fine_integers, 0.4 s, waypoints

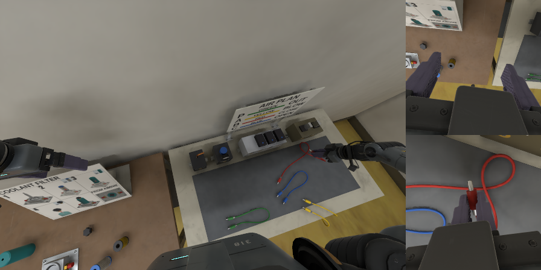R 274 -684 91, 24 16 -96, 55 -84 0, 14. L 331 348 490, 0 0 -100, 0 -100 0, 94. Base. Head -11 69. Camera 215 -10 857, 36 -7 -93, -19 -98 0
27379,-68382,9135,-28996,-8624,-4228,1350,33055,34802,48985,31415,-2,-2,9400,0,0,0,-1884,12000

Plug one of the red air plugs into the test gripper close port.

30788,-74812,7897,-30794,-2364,-4445,41,33035,34820,48996,31415,-1,-1,9400,11,6,2,-1881,12000
